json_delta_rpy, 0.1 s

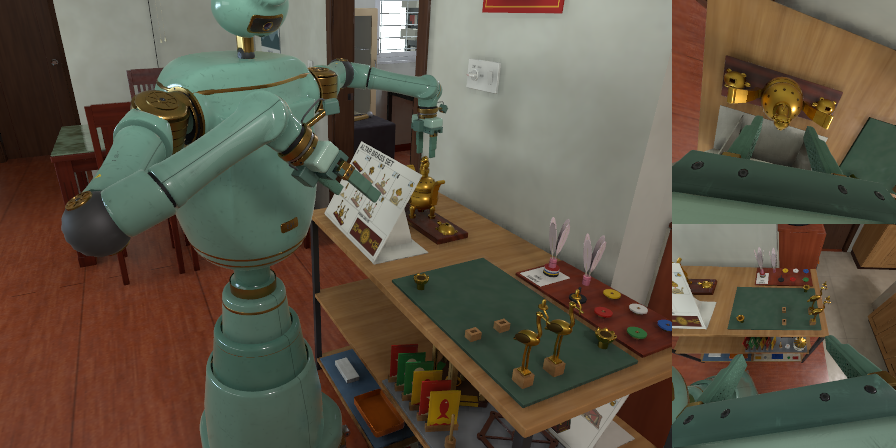R 409 -107 416, 38 61 -69, 92 -35 20, 110. L 149 692 259, 2 3 -100, 90 -43 0, 58. Base. Camera 882 -779 720, -55 73 -41, 80 60 -1

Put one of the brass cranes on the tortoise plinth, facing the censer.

{"left": {"position": {"x": 1.9, "y": -2.2, "z": 6.8}, "rotation": {"roll": 1.0, "pitch": -0.1, "yaw": -0.8}}}
